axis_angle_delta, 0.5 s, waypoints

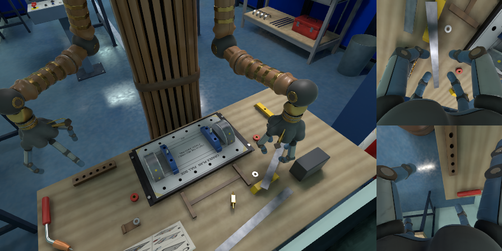R 300 -521 150, 0 0 -100, 76 -64 0, 149, tips 0 -84 179, 144 0 159, 0 85 179, -146 0 158. L 500 340 122, 0 -1 -100, -4 -100 1, 73, tips 0 46 179, 46 0 179, 0 -46 179, -46 0 179. Base. Camera 885 -69 813, -65 11 -75, 23 97 -6

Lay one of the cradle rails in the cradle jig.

right position: 0.0 0.1 0.0; gripper: 15.0; thumb: 0.0 0.0 0.0; index: 0.3 0.0 -0.2; middle: 0.0 0.0 0.0; ring: 0.1 0.0 0.1
left position: -2.4 5.2 -3.4; rotation: -0.50 -0.86 0.11 4.6; gripper: 7.3; index: 0.0 0.0 0.0; middle: 0.0 0.0 0.0; ring: 0.0 0.0 0.0
base: 0.0 0.0 0.0
